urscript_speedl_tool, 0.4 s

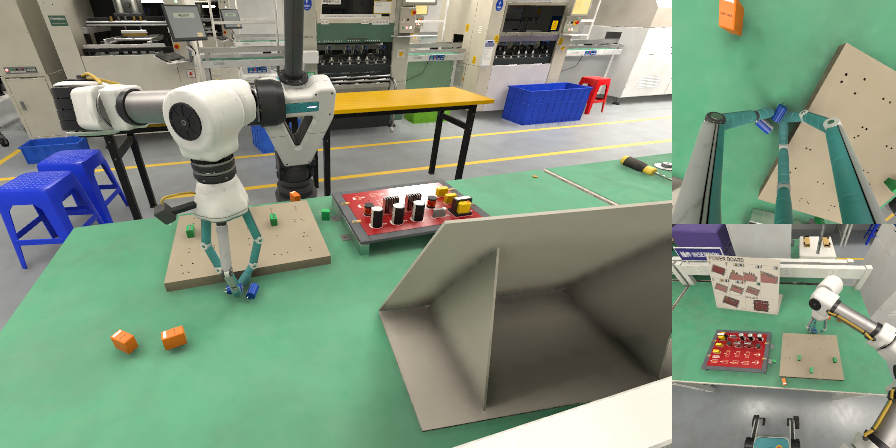R -174 404 459, 1 100 0, -18 0 98, 10, tips 0 -24 199, 5 2 200, -5 2 200. Base. Camera 398, 0 53 85, 100 0 0

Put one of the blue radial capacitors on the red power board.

speedl(in_tool([0.000, 0.000, 0.000, 0.00, 0.00, 0.00]), a=5)
rq_move(223)
set_thumb([0.000, 0.033, -0.010])
set_index([-0.041, -0.022, -0.023])
set_middle([0.038, -0.022, -0.023])
set_base([0.000, 0.000, 0.000])
